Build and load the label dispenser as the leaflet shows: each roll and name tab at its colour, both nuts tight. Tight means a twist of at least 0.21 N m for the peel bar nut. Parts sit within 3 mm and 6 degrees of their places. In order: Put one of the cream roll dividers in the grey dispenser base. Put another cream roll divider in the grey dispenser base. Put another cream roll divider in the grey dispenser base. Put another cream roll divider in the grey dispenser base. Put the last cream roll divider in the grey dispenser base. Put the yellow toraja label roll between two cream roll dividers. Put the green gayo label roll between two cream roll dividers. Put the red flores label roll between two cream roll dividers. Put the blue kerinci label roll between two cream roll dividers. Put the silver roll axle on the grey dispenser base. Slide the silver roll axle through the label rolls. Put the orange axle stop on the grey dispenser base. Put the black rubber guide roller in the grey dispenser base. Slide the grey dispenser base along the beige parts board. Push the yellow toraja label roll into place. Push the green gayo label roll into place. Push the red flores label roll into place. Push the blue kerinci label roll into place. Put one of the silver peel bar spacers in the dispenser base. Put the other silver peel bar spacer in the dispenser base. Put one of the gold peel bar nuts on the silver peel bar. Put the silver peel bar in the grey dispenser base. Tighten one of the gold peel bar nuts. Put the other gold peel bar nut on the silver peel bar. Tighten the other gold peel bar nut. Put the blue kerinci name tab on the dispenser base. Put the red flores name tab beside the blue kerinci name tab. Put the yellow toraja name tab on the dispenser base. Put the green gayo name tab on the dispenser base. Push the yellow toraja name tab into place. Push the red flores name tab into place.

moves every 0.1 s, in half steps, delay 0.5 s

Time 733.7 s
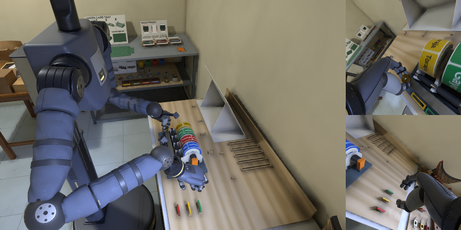C538 R515676368500600500598500518036t515521624i523572625m506573625r490540566l478539560e426625317 L489704481500600500469500405017t516472624i525438626m505441625r490457556l478458551e415664502

L500500500500510500500
L500500500500510500500
L500500500500510500500
L500500500500510500500e504500516
L500500500498510501500
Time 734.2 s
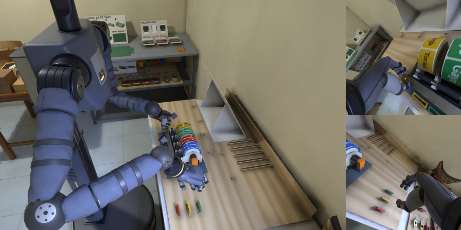C538 R515676368500600500598500518036t515521624i523572625m506573625r490540566l478539560e426625317 L489704481500600500461500408017t516472624i525438626m505441625r490457556l478458551e414664505

L500500500498510501500t499467487
L500500500500510500500
L502500499500510500500
L502500499500510500500
L501500502500510500500
